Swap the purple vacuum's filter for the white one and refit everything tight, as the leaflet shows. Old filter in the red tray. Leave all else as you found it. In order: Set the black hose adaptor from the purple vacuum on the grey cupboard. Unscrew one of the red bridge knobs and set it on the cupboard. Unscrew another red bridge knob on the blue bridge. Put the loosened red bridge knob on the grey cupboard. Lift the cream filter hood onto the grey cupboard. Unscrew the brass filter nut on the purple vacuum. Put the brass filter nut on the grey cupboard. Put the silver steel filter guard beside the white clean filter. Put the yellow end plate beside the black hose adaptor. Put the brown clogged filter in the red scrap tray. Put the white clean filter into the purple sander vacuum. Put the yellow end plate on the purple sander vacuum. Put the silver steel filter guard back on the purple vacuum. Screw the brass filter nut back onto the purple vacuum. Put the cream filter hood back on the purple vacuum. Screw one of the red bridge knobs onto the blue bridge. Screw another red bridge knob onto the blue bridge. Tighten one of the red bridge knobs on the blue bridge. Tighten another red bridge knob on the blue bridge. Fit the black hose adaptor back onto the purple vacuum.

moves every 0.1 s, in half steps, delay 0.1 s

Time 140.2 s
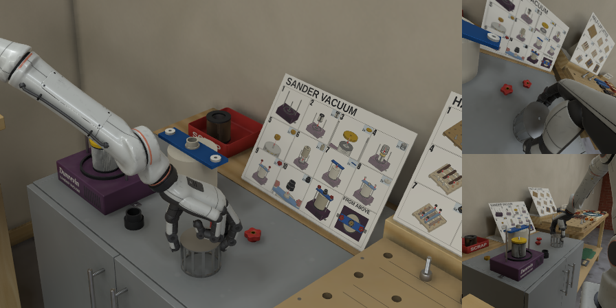C531 R489757588500600500599500515084t521510677i534614678m509615678r486557594l470556584e369643596

Ri500495500m500494500
Ri500495500m500494500
Ri499500500m500499499
Rt500506500i499499500m500498499r500500499
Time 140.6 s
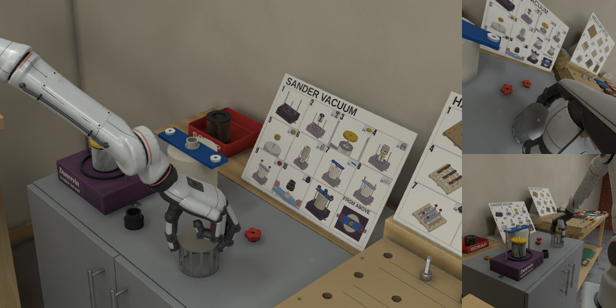C531 R489757588500600500599500515080t521507677i534609678m509609679r486557594l470556584e369643596

Rt501511500i499498500m500497499r500500496l500501497
R498496500t501513500i500495499m500494499l501501496
R498480502500498500500r500500496
R495462505t500512499i500493499m499492498r500500496l501501497
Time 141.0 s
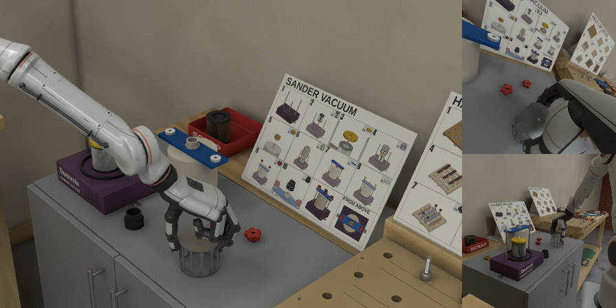C531 R488757588500600500599500515076t522510677i533608678m509608678r486557590l470557581e369642596

R488438515500494498500r500500496l501501497
R476420529500488500500t500512500r500501496l500501497
R466410544500484500500r500501496l500501497
R461412553500482500500
